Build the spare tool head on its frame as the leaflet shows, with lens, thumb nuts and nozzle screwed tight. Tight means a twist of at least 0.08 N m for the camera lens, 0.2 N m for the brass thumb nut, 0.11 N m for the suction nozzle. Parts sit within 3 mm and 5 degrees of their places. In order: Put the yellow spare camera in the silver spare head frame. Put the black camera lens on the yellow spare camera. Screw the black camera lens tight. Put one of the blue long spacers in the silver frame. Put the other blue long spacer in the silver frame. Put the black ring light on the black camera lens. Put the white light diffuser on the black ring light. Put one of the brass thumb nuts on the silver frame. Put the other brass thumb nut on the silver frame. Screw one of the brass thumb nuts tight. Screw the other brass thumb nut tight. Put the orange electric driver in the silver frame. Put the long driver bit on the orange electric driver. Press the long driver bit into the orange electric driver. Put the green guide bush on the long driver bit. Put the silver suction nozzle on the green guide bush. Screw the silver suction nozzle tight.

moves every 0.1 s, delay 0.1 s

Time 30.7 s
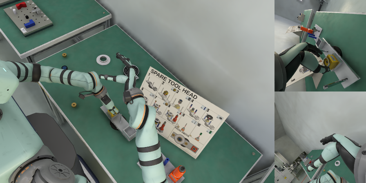C556 R492641364414502551550491586081t513490603i518589604m503590605e528684261 L492744381523595522432499574046t513491605i518431605m503431605e399715409

hold
hold
L499494500
L499489500
L499487500e504498501
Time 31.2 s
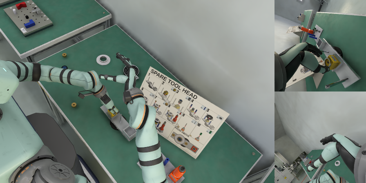C556 R492641364414502551550491586081t513490603i518589604m503590605e528684261 L492742381523595522432499574046t513490605i517431605m503431605e399715409

L499488500
L499492500
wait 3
Lt500501500i500499500
Lt500505500i501494501m500497500
Lt500512501i502487501m501490501
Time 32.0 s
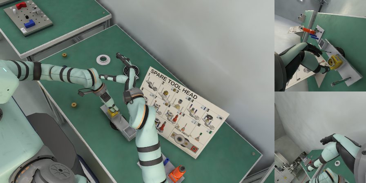C556 R492641364414502551550491586081t513490603i518589604m503590605e528684261 L492739381523595522432499574046t513490605i517431605m503431605e400714410

Lt500517499i502483499m502483500
Lt500516498i502486498m502482500
Lm501488499
hold
hold
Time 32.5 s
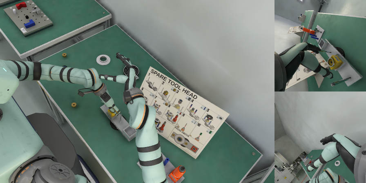C556 R492641364414502551550491586081t513490603i518589604m503590605e528684261 L492739381523595522432499574080t513509604i520412605m505412606e400714410

hold
L497494499499499500500t500490501i500505501m500505500
L494489500t500485501i500511501m500511500
L488487506498497499500t500485501i500512501m500512500
L482488513495494498500t500488500i500511500m500512500
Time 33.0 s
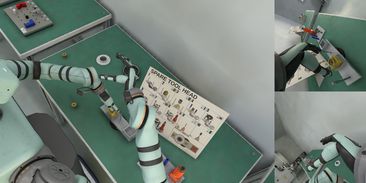C556 R492641364414502551550491586081t513490603i518589604m503590605e528684261 L490736381523595521431500573069t513500605i520419606m505418605e400713411

L475492521493490497500t500495500i500510500m500512500
L471496528492488496500t500494500i500509500m500510500e457506503
L469499532491487495500t500496500i500504500m500505500e451506499
L468502534491486494500t500499500i500499500m501500500e449505496
L468504534491486493500t500492499i500503499m500504499e449503492
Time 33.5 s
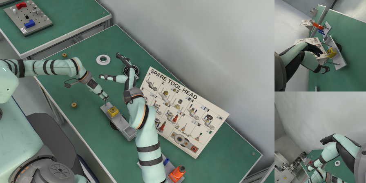C556 R492641364414502551550491586081t513490603i518589604m503590605e528684261 L476734394527595513419516556046t513490605i520431606m505431605e380715413

L469504533492486493500t500499500i500502500m500502500e451502489
L469504534493485493500t500492499i500504499m500505499e455500486
L468504534494485494500t500502500i500501500m500499500e458499484
L468505534495484496500i500499500m500499500
L468506534495483497500i500499500
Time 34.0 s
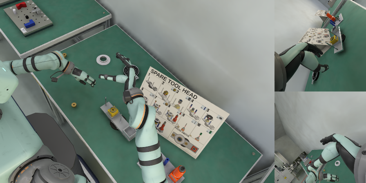C556 R492641364414502551550491586081t513490603i518589604m503590605e528684261 L458736413536593508410533529039t513485604i520434605m505434605e354715406

L469506534496483500500
L470505533497483503500e478497488
L471506531497483505500
L473506529496483506500
L475506529496484508500
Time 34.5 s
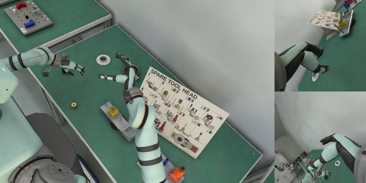C556 R492641364414502551550491586081t513490603i518589604m503590605e528684261 L441740431530595511405531496042t513488604i520433605m505433605e340712400

L476506528496485509500
L476506527496486510500
L476506527495486510500e499494506
L477507527494486509500
L477509526494486509500
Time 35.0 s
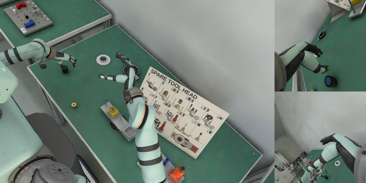C556 R492641364414502551550491586081t513490603i518589604m503590605e528684261 L427744446511599507406513468042t513488604i520433605m505433605e336708402

L480511522495488508500
L485512517496491505500
L491512510498495503500
L496510504499498502500
L498505500500499501500
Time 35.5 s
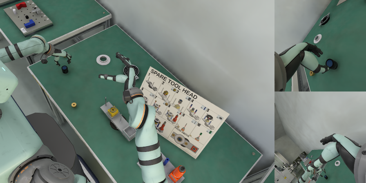C556 R492641364414502551550491586081t513490603i518589604m503590605e528684261 L419751455500600499412500452042t513488604i520433605m505433605e337706405

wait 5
L500498499
hold
hold
hold
L500499499
hold
hold
hold
L499502498
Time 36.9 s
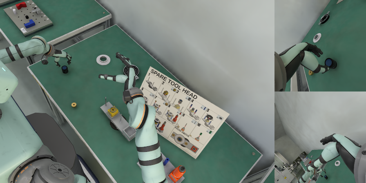C556 R492641364414502551550491586081t513490603i518589604m503590605e528684261 L419752455500600500413500451042t513488604i520433605m505433605e337707404

L499507498
L499511498
L499514498
L499513498e504509493
L499511498
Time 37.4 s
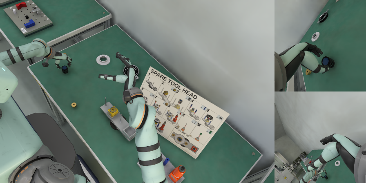C556 R492641364414502551550491586081t513490603i518589604m503590605e528684261 L418757455500600499413500451042t513488604i520433605m505433605e338709403

L499509499
L500507499
L500503499
hold
hold
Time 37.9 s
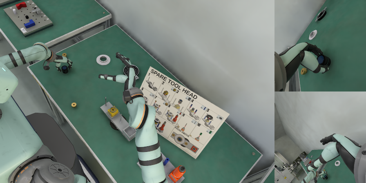C556 R492641364414502551550491586081t513490603i518589604m503590605e528684261 L418763455500600499413500451042t513488604i520433605m505433605e340712401

hold
Lt500495500i500505500m500505500
hold
Lt500495500
Lt500496500i500504500m500505500
Lt500496500i500504500m500505500
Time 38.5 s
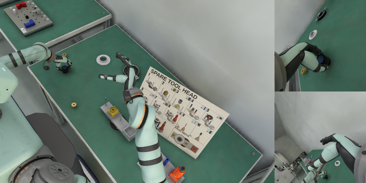C556 R492641364414502551550491586081t513490603i518589604m503590605e528684261 L418763455500600500413500451033t513484604i520438605m505438605e340712401

Li500504500
Lt500501500i500504500m500499500
Lt500497500i500501500m500501500
Lt500492499i500502500m500504499
Lt501488498i499503499m500506498
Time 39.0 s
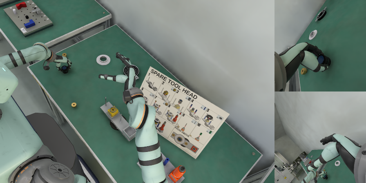C556 R492641364414502551550491586081t513490603i518589604m503590605e528684261 L418763455500600500413500451030t513483605i520441605m505440605e340712401

L500496500t501491498i499503499m500504498
L500493500t501491498i499505499m500506499
L501487498
L502480496
L504473494t500490498
